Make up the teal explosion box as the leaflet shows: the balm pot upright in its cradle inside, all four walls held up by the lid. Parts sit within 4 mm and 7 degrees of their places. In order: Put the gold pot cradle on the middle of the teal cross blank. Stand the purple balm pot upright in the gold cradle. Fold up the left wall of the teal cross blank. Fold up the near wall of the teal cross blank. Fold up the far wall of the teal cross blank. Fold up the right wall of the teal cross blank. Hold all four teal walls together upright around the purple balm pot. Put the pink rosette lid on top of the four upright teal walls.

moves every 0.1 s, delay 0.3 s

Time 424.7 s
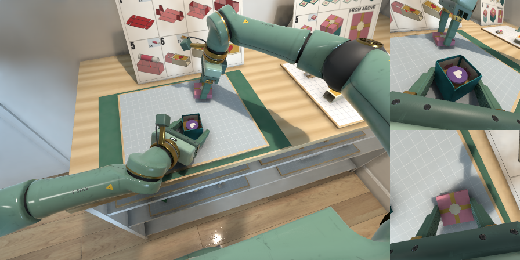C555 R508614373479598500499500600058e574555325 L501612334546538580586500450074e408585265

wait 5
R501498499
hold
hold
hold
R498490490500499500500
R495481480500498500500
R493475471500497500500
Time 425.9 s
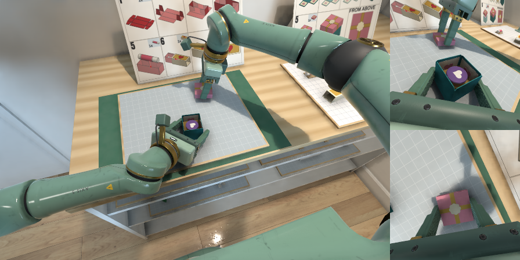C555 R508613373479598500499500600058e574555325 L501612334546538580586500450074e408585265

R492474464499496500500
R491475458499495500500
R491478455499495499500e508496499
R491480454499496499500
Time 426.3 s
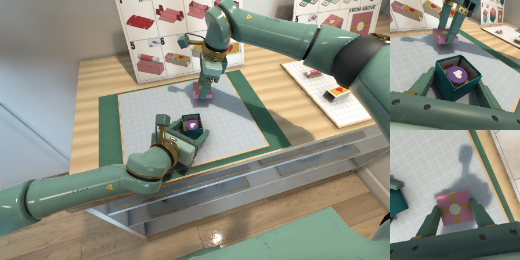C555 R506605364479598500496499600058e579551325 L501612334547538580586500450074e408585265

R490485455499496500500
R489494457499496500500
R490503462499496500500
R494509476
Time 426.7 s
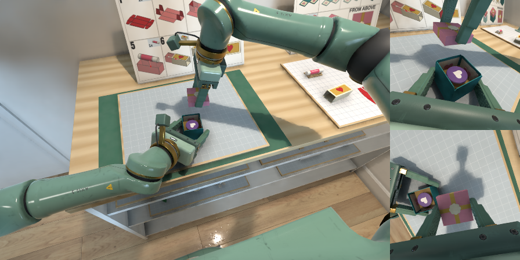C555 R503597347480598499490500600058e582549324 L501612334547538580586500450074e408585265

R497510489
R499506497
hold
R500500500
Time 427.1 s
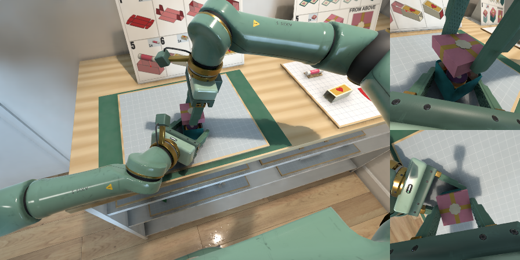C555 R499597332480598497485500599058e581551324 L501612334547538580586500450074e408585265

hold
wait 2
R501500499502500500500
R501500497505499501500
R502501496507499501500
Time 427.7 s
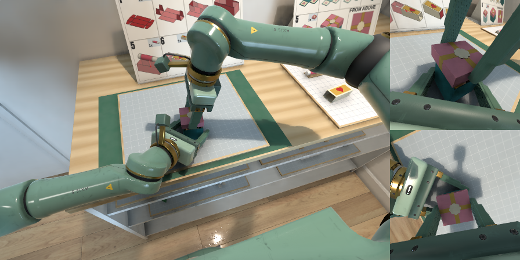C555 R498599332480598497485501599058e581552324 L501612334546538580586500450074e408585265

R502502496508500501500
R501503497506500501500
R500504498503500501500
R500503500
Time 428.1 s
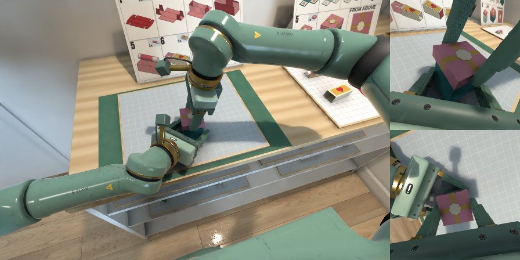C555 R499599331479598503485494599058e582552324 L501612334547538580586500450074e408585265

R500502502499500500500
R499502502497500499500
R499503501495500499500
R499504500493500499500
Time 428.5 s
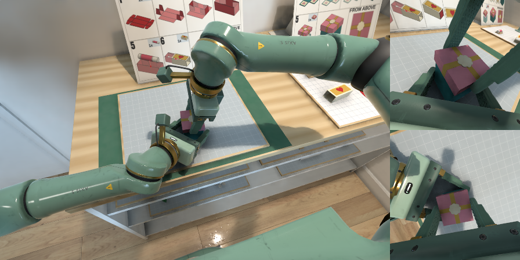C555 R499601330478597508485488598058e583553323 L501612334546538580586500450074e408585265

R500505499493500499500
R500505498495500499500 L500500499500500500522
R500505498
R500506499
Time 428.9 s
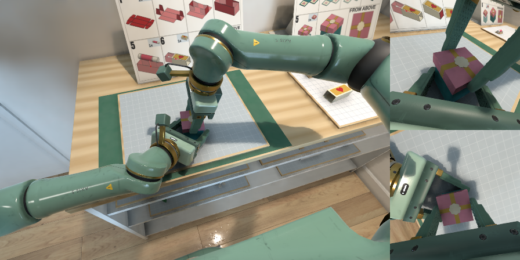C555 R499602331480598500485497599058e582554324 L501612334546538580586500450074e408585265

R501505499
hold
hold
R500500500500500500500
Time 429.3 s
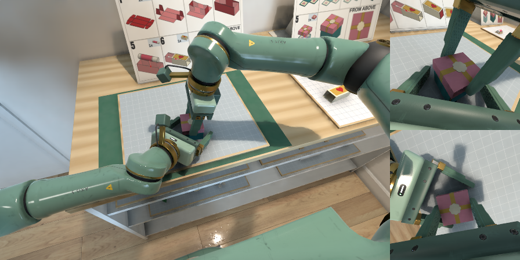C555 R499605331480598497485500599058e581555323 L501612334546538580586500450096e408585265

hold
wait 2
R500500500500500500514
hold
R500499499
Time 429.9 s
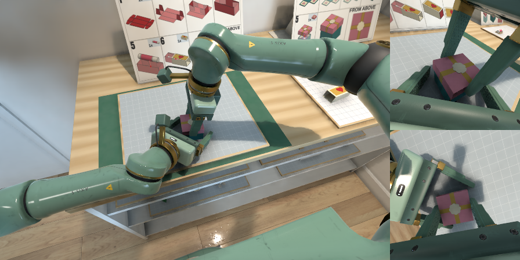C555 R499605331480598497485500599058e581555323 L501612334546538580586500450096e408585265

R501495499 L498498496
R501490500 L495497491
R502482500 L489495482
R503473500 L483491474
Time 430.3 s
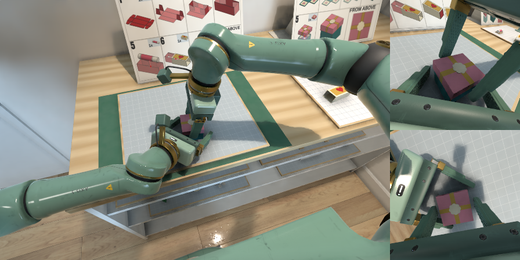C555 R499605331480598497485500599072e581555323 L501612334546538580586500450096e408585265

R504465500 L481486469
R504463500 L482482467
R504467500 L485481471
R504473500 L488482478
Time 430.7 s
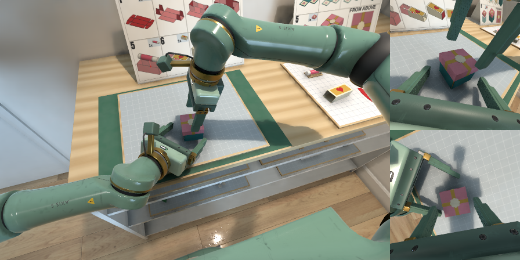C555 R500594331480598497485500599072e583549324 L494608323546538580586500450096e400585258

R502481500 L492486485
R501489500 L496490491
R500495500 L498494496
hold
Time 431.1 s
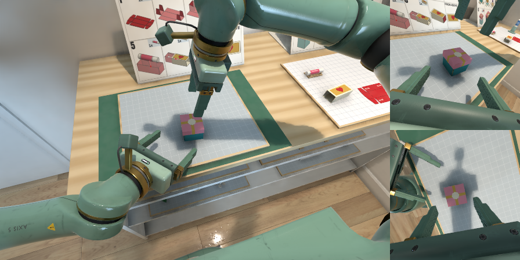C555 R502582331480598497485500599072e583542325 L489601313547538580586500450096e393583253

hold
hold
hold
hold
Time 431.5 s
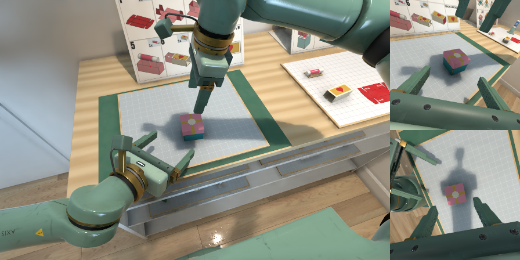C555 R502581331480598497485500599072e583541325 L488599312546538580586500450096e392582252

hold
hold
hold
hold
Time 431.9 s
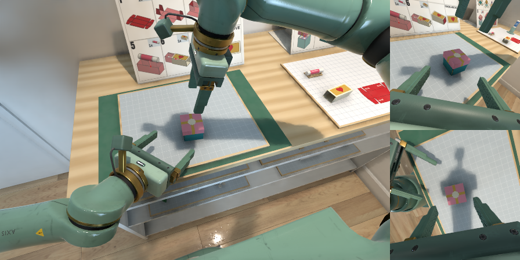C555 R502581331480598497485500599072e583541325 L488599312546538580586500450096e392582252

hold
hold
hold
hold
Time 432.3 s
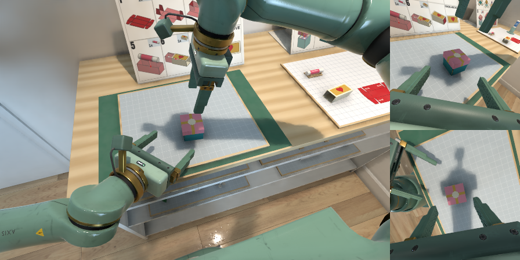C555 R502581331480598497485500599072e583541325 L488599312546538580586500450096e392582252

done
